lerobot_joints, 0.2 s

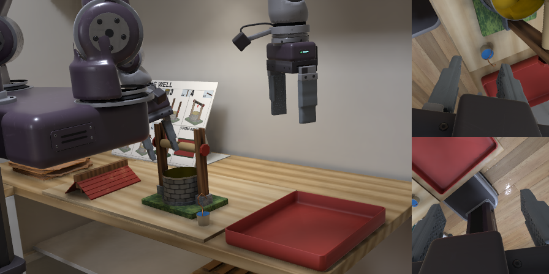R joints 36 12 17 120 -1 31 -6, 311 -371 294, 0 0 -100, -49 -87 1, 94. L joints -38 14 45 111 -11 -5 111, 316 -20 183, 19 -17 -97, 85 -47 25, 45. Torso joints 832. Base. Camera -464 -858 460, 72 65 -22, 66 -75 -7
{"right_j1.pos": 35.7, "right_j2.pos": 12.2, "right_j3.pos": 16.6, "right_j4.pos": 120.4, "right_j5.pos": -0.6, "right_j6.pos": 30.8, "right_j7.pos": -5.8, "right_grip.pos": 100, "left_j1.pos": -38.4, "left_j2.pos": 14.1, "left_j3.pos": 45.4, "left_j4.pos": 110.9, "left_j5.pos": -11.5, "left_j6.pos": -5.5, "left_j7.pos": 110.7, "left_grip.pos": 48, "t1.pos": 832.0, "forward.pos": 0.0, "left.pos": 0.0, "turn_left.pos": 0.0}

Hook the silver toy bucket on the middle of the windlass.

{"right_j1.pos": 35.7, "right_j2.pos": 12.2, "right_j3.pos": 16.6, "right_j4.pos": 120.3, "right_j5.pos": -0.7, "right_j6.pos": 30.7, "right_j7.pos": -5.7, "right_grip.pos": 100, "left_j1.pos": -37.1, "left_j2.pos": 13.1, "left_j3.pos": 53.0, "left_j4.pos": 109.9, "left_j5.pos": -14.0, "left_j6.pos": -18.9, "left_j7.pos": 99.1, "left_grip.pos": 48, "t1.pos": 831.9, "forward.pos": -0.2, "left.pos": 0.0, "turn_left.pos": 0.0}
